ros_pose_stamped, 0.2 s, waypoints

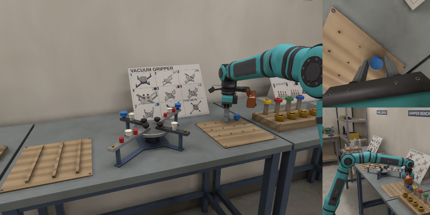R 809 -189 24, 0 0 -100, 74 -67 0, 46. Camera -25 487 412, 89 -35 -30, -37 -93 -2
pose: {position: {x: 0.8092, y: -0.1894, z: 0.0236}, orientation: {x: -0.915, y: -0.404, z: 0.001, w: 0.002}}
gripper: {position: 0.0455}

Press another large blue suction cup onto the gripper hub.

pose: {position: {x: 0.8094, y: -0.1889, z: 0.0218}, orientation: {x: -0.915, y: -0.404, z: 0.001, w: 0.002}}
